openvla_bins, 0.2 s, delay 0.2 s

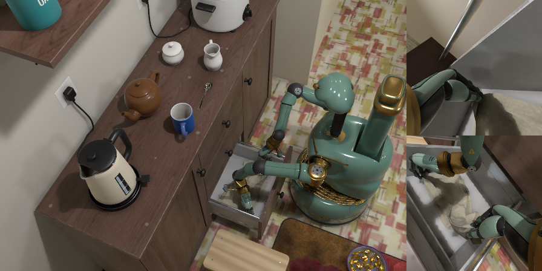R 323 126 2055, 39 63 67, -89 8 44, 0, tips 12 34 106, 17 41 105, 2 39 106. L 222 382 2035, 17 74 65, -38 -56 73, 0, tips 12 -36 105, 19 -39 104, 3 -42 107. Camera 2068, -10 -54 -84

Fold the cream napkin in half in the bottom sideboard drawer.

128 128 128 128 128 128 0 128 128 128 128 128 128 128 128 128 124 128 134 128 128 128 0 128 128 128 128 128 128 128 128 128
